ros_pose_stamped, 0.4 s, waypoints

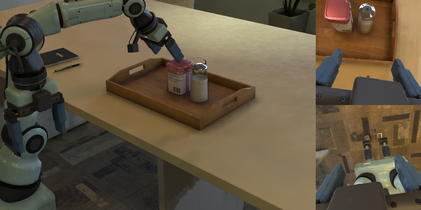R 294 42 245, 0 0 -100, 0 -100 0, 94. L 149 596 236, 5 57 -82, 100 -8 0, 94. Camera 1078 -377 747, -63 63 -46, 72 70 -3
right_pose: {position: {x: 0.2942, y: 0.0419, z: 0.2453}, orientation: {x: 1.000, y: 0.000, z: 0.001, w: 0.000}}
right_gripper: {position: 0.0940}
left_pose: {position: {x: 0.1491, y: 0.5957, z: 0.2359}, orientation: {x: -0.701, y: -0.646, z: -0.222, w: 0.204}}
left_gripper: {position: 0.0940}

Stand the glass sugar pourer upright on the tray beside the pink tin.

finished: true
